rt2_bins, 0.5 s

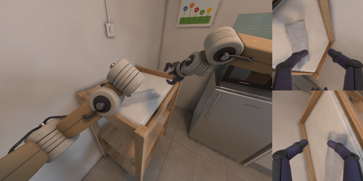R 577 -284 1084, 84 -4 -54, -54 -15 -83, 44, tips 0 -31 146, 0 30 147. L 512 -37 1085, 84 -4 -54, 54 14 83, 45, tips 0 31 146, 0 -30 147. Head -10 33. Camera 118 -18 1305, 82 -15 -55, -17 -98 0

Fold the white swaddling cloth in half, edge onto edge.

0 128 128 130 128 128 128 165 128 128 128 128 128 128 128 128 129 129 126 128 164 128 128 128 128 128 128 128 128
